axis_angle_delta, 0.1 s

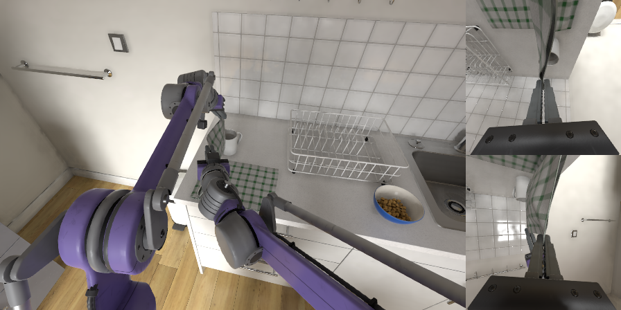R 516 199 248, 89 37 -26, -37 93 9, 3. L 704 209 245, 61 -13 -78, 0 99 -17, 3. Camera 37 18 707, 71 16 -69, 22 -98 0

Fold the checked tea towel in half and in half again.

right position: 0.0 1.5 2.8; rotation: -0.31 -0.49 0.82 2.4; gripper: 0.0
left position: 0.1 1.7 2.7; rotation: -1.00 -0.07 0.00 6.6; gripper: 0.5
